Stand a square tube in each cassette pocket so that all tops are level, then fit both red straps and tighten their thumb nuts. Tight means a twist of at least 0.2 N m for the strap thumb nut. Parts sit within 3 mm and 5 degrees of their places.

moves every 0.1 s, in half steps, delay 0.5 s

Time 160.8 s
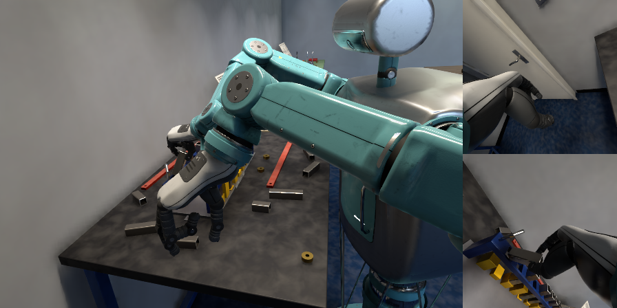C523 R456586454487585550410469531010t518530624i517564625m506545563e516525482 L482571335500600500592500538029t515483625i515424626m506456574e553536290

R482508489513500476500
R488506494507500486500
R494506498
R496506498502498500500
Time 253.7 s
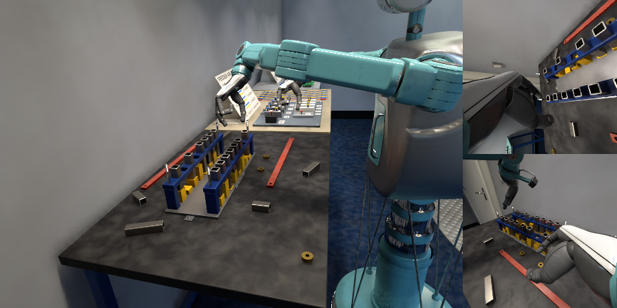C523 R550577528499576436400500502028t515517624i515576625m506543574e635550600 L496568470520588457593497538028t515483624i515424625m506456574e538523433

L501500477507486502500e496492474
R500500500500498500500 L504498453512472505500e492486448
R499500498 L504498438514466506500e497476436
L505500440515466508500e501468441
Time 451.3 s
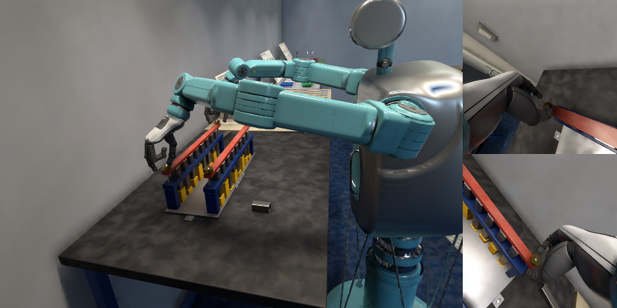C523 R478587542500600500400500504028t515517625i516576626m506544574e569549566 L445586439500600500579501561016t521471623i516424626m506456574e511539396

R492504501501530497500 Li500506500
R493504498501524497500t500505500i500495500 Li500506500
R494504500500514500500t500505500i500494500 Li500506500
Rt500504500 Li500506500
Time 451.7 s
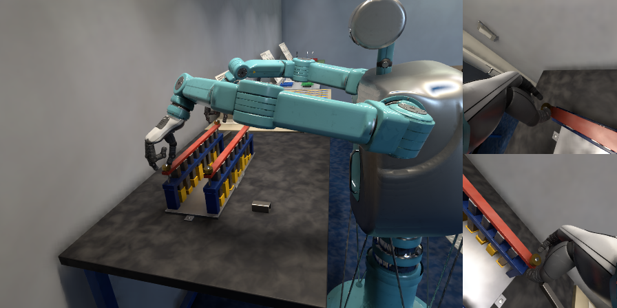C523 R477587542500600500401500514028t515517625i516576626m506544574e569548565 L445586440499600501579500562012t516470622i515428626m506456574e511539397

Rt500505500i500494500 Li501506500
Rt500505500i500494500 Lt500508503i500503500
Rt500505500i500494500 Lt501498500i502511496m500500499
Rt500501500i500498500 Lt502486496i504522490m500500497
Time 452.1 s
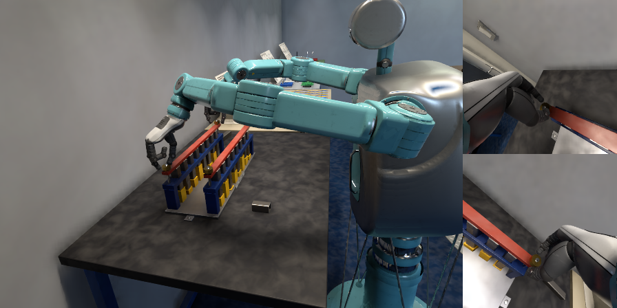C523 R477588542501600500406501533022t515521625i516572626m506544574e566547563 L445586440499600501578500562008t515469622i515435626m506456574e511539398

Rt500511497i501489496m500500499 Lt503476491i506531484
Rt501523492i503478491m500500497 L497540499497506499500m500500497
Rt503532486i505469485 L500540500497522499500t503477492i505525488m500500497
Rt503531487m500500497 L500540500497536497500t503475491m500500497
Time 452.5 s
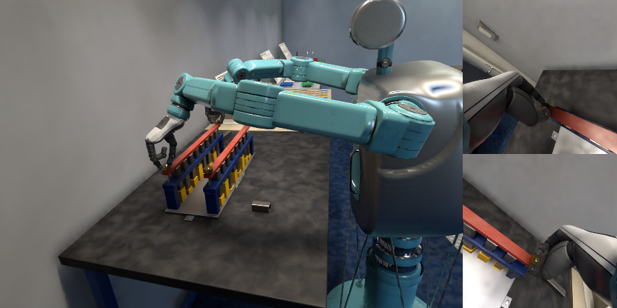C523 R477588542500600500406500535014t515526625i516566626m506544574e566547563 L445586440499600501578500562006t515469622i515439626m506456574e511539398

Rt503531487i506469486m500500497 L498540501497542497500i505525487m500500497
R494502500500506500500m500500497 L500540500497542497500
R494502500499520498500m500500497 L499540498497542497500m500500497
R494502500501534497500 L499540498494542495500
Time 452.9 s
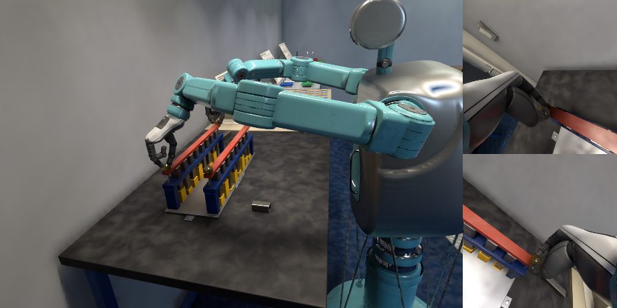C523 R477588542500600500406500535010t515528624i515563625m506544573e566547563 L445586440498600501579501561004t515469622i517445624m506456571e511539397

R496502499502540499500t504532487m500500497 L499540498495542497500
R496502499500542500500 L499540496497536497500m500500497
R496502501500542500500m500500497 L499540496497522497500
R496502499501540497500
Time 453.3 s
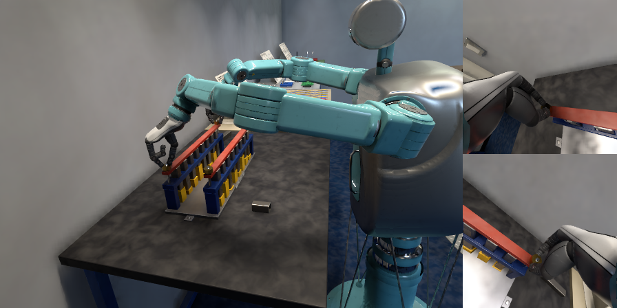C523 R477588542500600500407500537009t515529624i515562625m506544569e566547563 L445586440498600501592502538003t516469622i516445624m506456567e511539389

R496502499501540497500
R496502499500534500500m500501499
R496502499500520500500
hold
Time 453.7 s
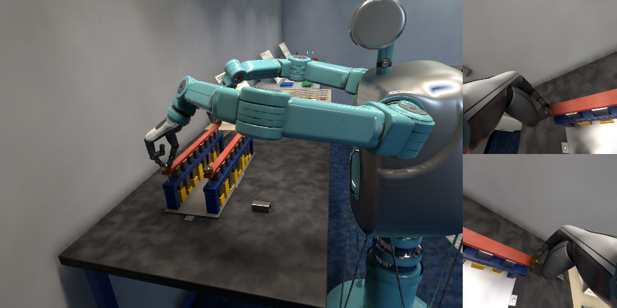C523 R477588542500600500420500560009t514529624i515562625m506544566e563545559 L445586441498600501599502511003t516469622i516445624m506456565e512540382

hold
hold
hold
Rt507531487 L496504499500500500500
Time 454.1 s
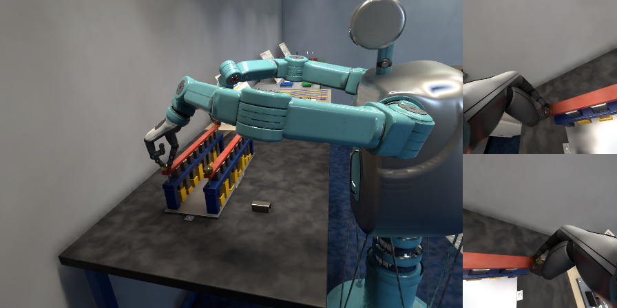C523 R477588542500600500439500579010t513529624i515562625m506544564e558544553 L445586441498600501600502508003t516469622i516445624m507456563e512540381

hold
hold
Lt502474490m500499500
hold
L498502501500500500500
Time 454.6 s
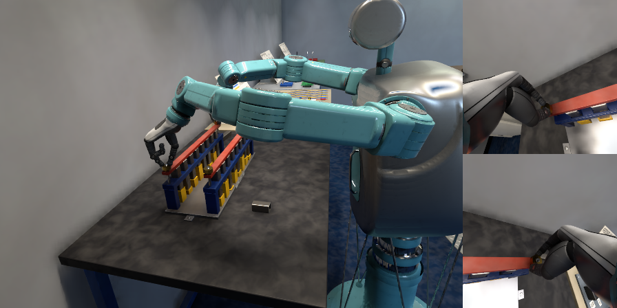C523 R477588542500600500442500581010t513529624i515562625m506545563e558544552 L445586441498600501600502508003t516469622i516445624m507456563e512540381

hold
hold
hold
L500500500500500500500
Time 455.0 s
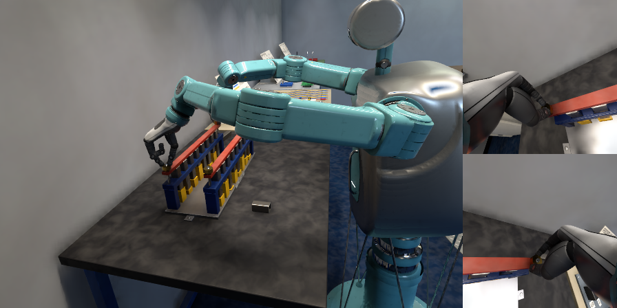C523 R476588542500600500442500581010t513529624i515562625m506545563e558544552 L445586441499600501600501508004t516469623i517446624m507455563e512540381

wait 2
Rt508532487i506471486
R497502499500504500500 L497506499t502475490i505524487
R497502499500518500500 L499522496497496499500t501485495i502513494m500500502
R496502499500532500500 L501538496496492499500t500502500i500492500m500501507
R495502497500540500500 L500540494t500513501i499479501m500500507
R495502497500542500500 L498540494t500516502i499477502m500501505
R492502496501540497500 Lt500519503i499479501m500500502
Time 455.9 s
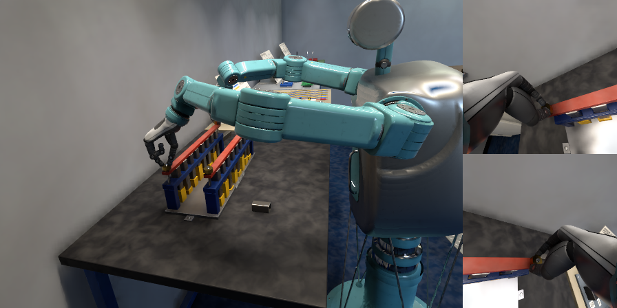C523 R476588542500600500442500581010t514529624i515562625m506545563e558544552 L445586441499600501600501508004t516469623i516446624m507455563e512540381

R495502497502536499500 Lt499520503i499494500m500501505
R495502497500524500500 L501538496t499522503i500501500
Lt499524503
Lt499525503
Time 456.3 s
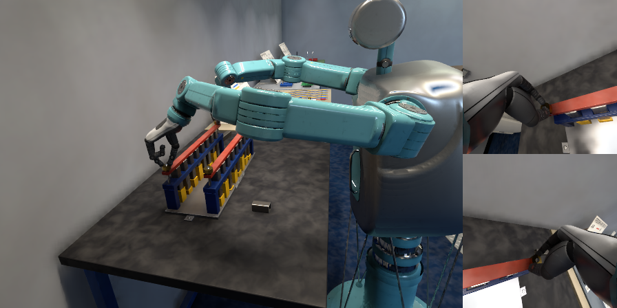C523 R477588542500600500458500591010t515529624i515562625m506545563e555544547 L445587441498600501599502511006t516468622i516439624m507456569e512540382

Lt499526503
Rt506531488i505472487
R495500497500498500500t503515496i502486496 L506540498497496497500t499526503
R495500497500492500500t500499500i499500500 L506540498497492497500t499527503
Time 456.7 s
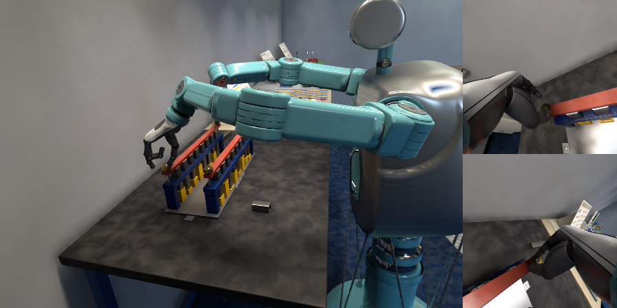C523 R477588542500600500481500598010t514529624i515562625m506545563e551545539 L444587440498600501599501511018t516472621i515422625m507457574e512540382

R495502497500492500500i499501500
R495502497t500498500i500501500 L506540498496498499500t499528502
Rt500498500i500501500 L506542498t499530501
Rt500497500i500502500 Lt498531501
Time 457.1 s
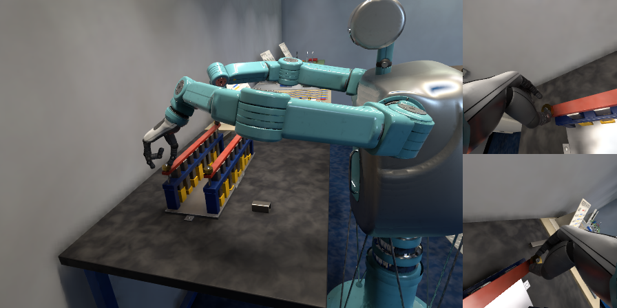C523 R477588542501600500482500598010t514529624i516562625m506545563e551545539 L444586440498600501599501512018t516474622i515424625m507457575e511540382

Rt501493500i501508499m500501503 Lt498532500
Rt501491500i501512499m500500505 Lt498533500
R498502501500474500500t501493500i500509500m500500506 L508544500497476497500t498534499
R498502501500436500500m500500506 L508544500497438497500t497535499
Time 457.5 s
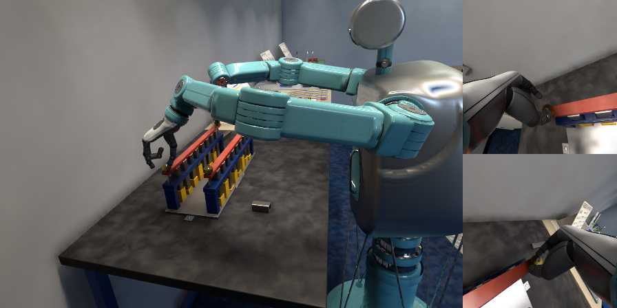C523 R476588542500600500478500598014t514526624i515565626m506545563e551545540 L444586440499600501599501515019t516474623i515424625m507457575e511540383

R499500503498410501500t500499500i499500500m500499505 L511544503496436499500t497535498
R499502503497402499500i500499500m500499504 L508540506494464502500t499527498
R500498500498400501500m500499503 L499502498499488503500t501487501
R503498497498398501500 Lt502476502
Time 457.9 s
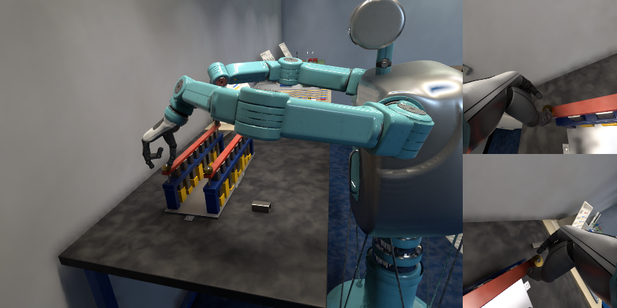C523 R476588542501600500476500597026t515519624i516575625m506545567e551545540 L444586440499600501599501517021t516476624i515424625m507457575e511540383

R500502500498422501500 Lt501478501
R499504503498460501500
hold
R500500500 Lt500498500
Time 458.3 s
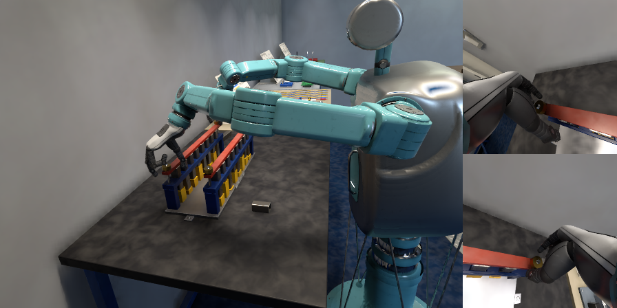C523 R476588542501600500430501571029t515517624i515577625m506544573e560544555 L445592440500600499588500548053t514509623i515424625m507457575e510541392

hold
hold
hold
hold
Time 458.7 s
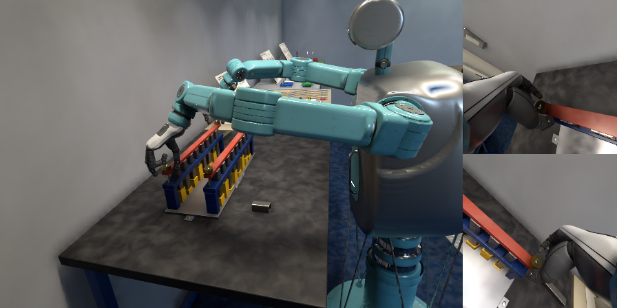C523 R476588542501600500403501525028t515517624i515576625m506544574e567547564 L445591440500600500587500549029t515485624i515424625m507457575e510541392

hold
L498502501
R500502500 L498504501
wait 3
R503500501t500503500i500496500 L503494501500498500500
R506498500503498501500t500505500i500495500 L507486502500496500500t501497500i500502500
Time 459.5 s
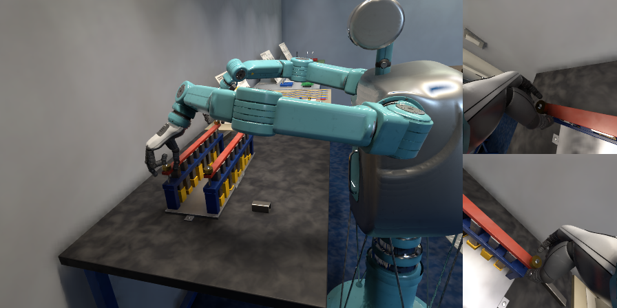C523 R476588542501600499403501525028t515517624i515576625m506544574e567547564 L445591440500600500587500549029t514484624i515424625m507457575e510541393

Rt500505500i500495500 L507480502501496502500t501495500i500505500
Rt500504500i500495500 L507482502500496500500t501495500
Rt500504500i500495500 L504490499t501495500i500505500
Rt500504500i500495500 L502496499t500496500i499504500
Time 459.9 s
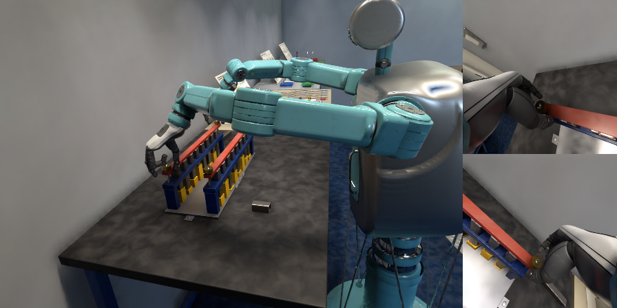C523 R476588542501600500403501525028t515517624i515576625m506544574e567547564 L445592440500600500587500549029t514484624i515424625m507457575e510541393

Rt500504500i500495500 Lt500496500i500504500
R500500500t500504500i500495500 Lt500496500i500505500
Rt500504500i500494500 Lt500495500i500505500
Rt500505500i500499500 Lt500495500i500505500
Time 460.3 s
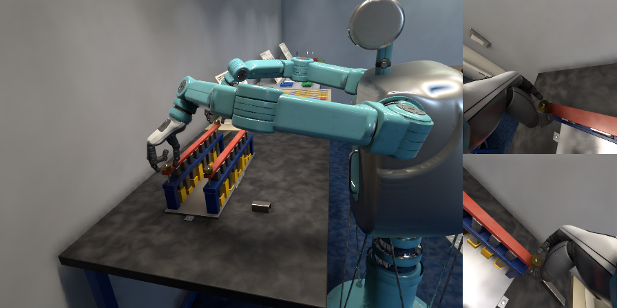C523 R477588542500600501403500524020t515522624i515570626m506544574e568547564 L446588440500600500586501552022t515479624i515428625m507457575e510540393

Rt501511497i502488496m500500499 Lt500495500i500505500
Rt502522493i504477491m500500497 Lt500494498i501506498m500500499
Rt503531487i506468485 Lt501482494i503518493m500500497
R500500500500502500500m500500497 Lt503472489i505528488
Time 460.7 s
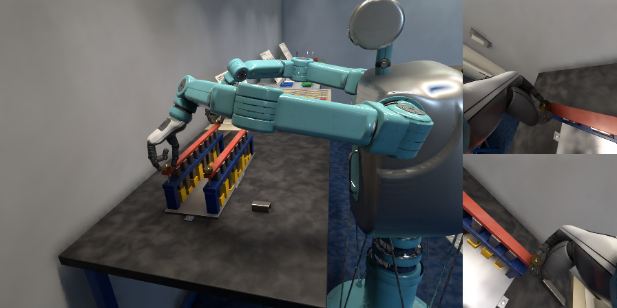C523 R477588542500600501403500524013t515526624i515565626m506544574e568547564 L446588440500600500586500552014t515475625i515434625m507457575e511539393

R500500500500516500500t503531487i506469485m500500497 Lt504469488i506530487m500500497
R500500500500532500500m500500497 L500500500500502500500m500500497
R500500500500540500500m500500497 L500500500500514500500t504470488m500500497
R500500500500540500500 L500500500500526500500t504469487m500500497
R500500500500540500500m500500497 L500500500500532500500m500500497
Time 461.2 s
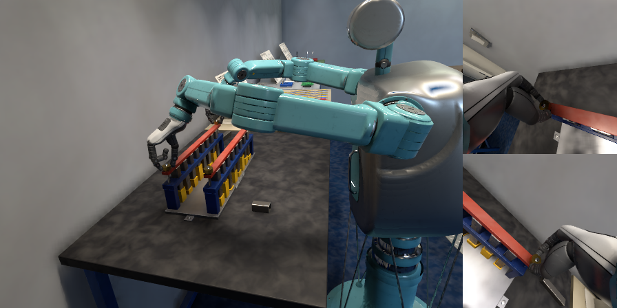C523 R477588542500600501403500524010t516529624i516563625m507544572e568547564 L446588440500600500585500552010t515471624i515436625m507457574e511539393

R501500502500542500500 L498500501500534500500
R501500502502542499500t507531488i506469486m500500497 L498500501500534500500t501470488m500500497
R500500500502538499500 L498500501503532501500
R500500500500524500500m500501498 L499500503503522501500m500500497
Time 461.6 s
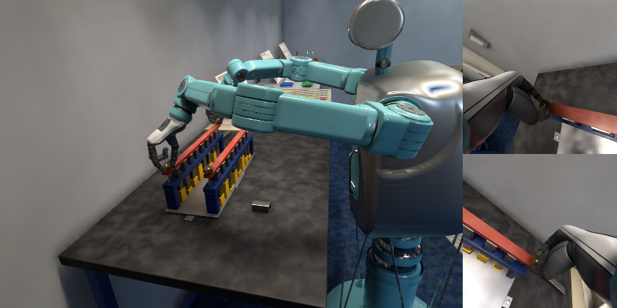C523 R477588542500600500409500542009t513529624i515562625m507544568e566546562 L446588440500600499587500549009t515471624i515437625m507457570e511539392

hold
L501500502500502500500
Lt500470487m500499499
Rt508531487m500500499
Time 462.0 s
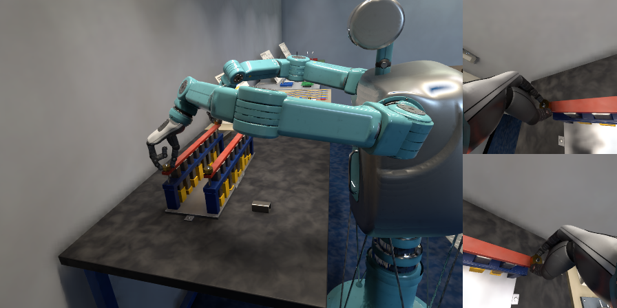C523 R477588542500600500425500566009t512529624i515562625m507544565e562545557 L446588440500600499596500527009t518470624i515437625m507456566e511540385

R501500502500508500500 L499500503500508500500
R501498502500522500500 L499498503499522498500
R500498500500532500500 L499498503499524498500t499470488i506530486
R500500500500534500500 L499498503500514500500
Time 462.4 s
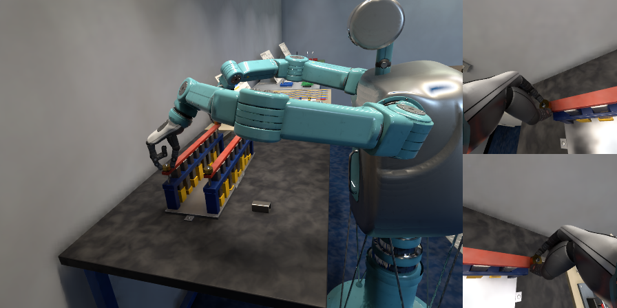C523 R477588542500600500433500574010t512529624i516562625m507545563e560544555 L446588440499600500598501517009t518470624i515437625m507456564e511540382

R500500500500534500500
R500500500500534500500t509531487
R500498500500528500500
hold
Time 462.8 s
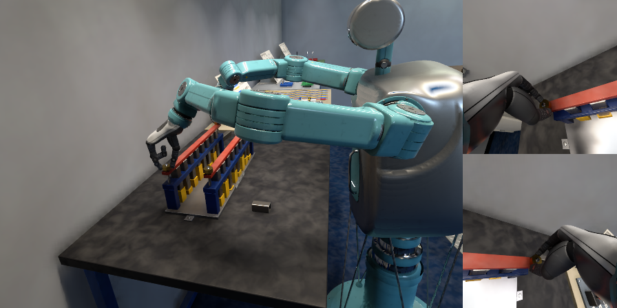C523 R477588542500600500440500580010t513529624i516562625m507545563e559544554 L446588440500600499600500509009t518470624i515437625m507456563e512540381

Lt498470488
hold
hold
Rt510531487
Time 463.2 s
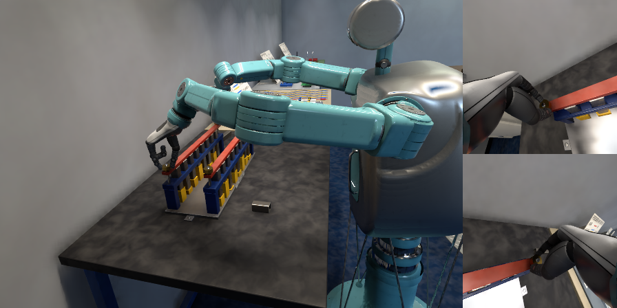C523 R477588542500600500461500592010t512529624i516562625m507545563e555544548 L446588440500600499600500505009t518470624i515437625m507456563e512541380

R502498499500502500500
hold
R500496500 Lt497470488
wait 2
R500496500500514500500t510531487 L501500502502516499500
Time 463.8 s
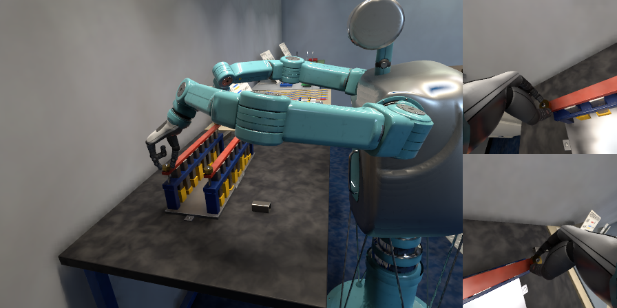C523 R477588542500600500464500593010t512529624i516562625m507545563e554544546 L446588440500600499600500505009t518470624i515437625m507456563e512541380

R500496500500528500500 L500500500502532499500
R499496498500534500500 L500498500500540500500
R500498500500532500500 L498498501500538500500
R502498499500520500500 L500498500500526500500
